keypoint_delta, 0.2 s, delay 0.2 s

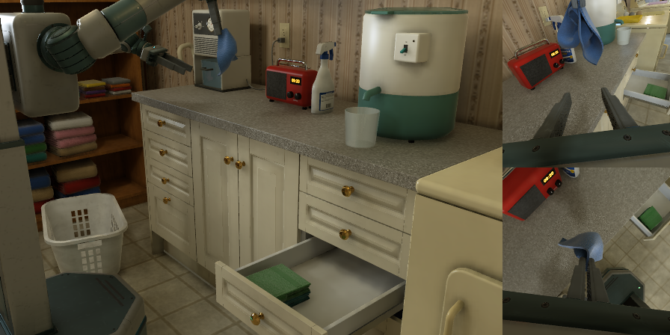R -122 109 1889, 21 98 -6, -28 0 -96, 5. L -258 253 1940, 89 40 -24, -27 1 -96, 60. Camera 853, 0 32 95, 100 1 0

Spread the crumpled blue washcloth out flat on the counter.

R501501500499499495501499504 L563531417539435534510437540
